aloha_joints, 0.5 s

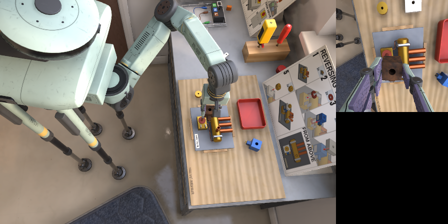R joints -64 114 63 114 56 102 22, 596 -10 149, 0 0 -100, 99 15 0, 36. Torso joints 559. Base. Camera 510 -438 1053, -7 39 -92, 98 17 0
[-1.117, 1.991, 1.099, 1.992, 0.979, 1.785, 0.383, 0.30, 0.559, 0.000, 0.000, 0.000]

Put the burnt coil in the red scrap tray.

[-1.038, 1.926, 1.122, 1.870, 1.078, 1.859, 0.746, 0.24, 0.559, 0.000, 0.000, 0.000]
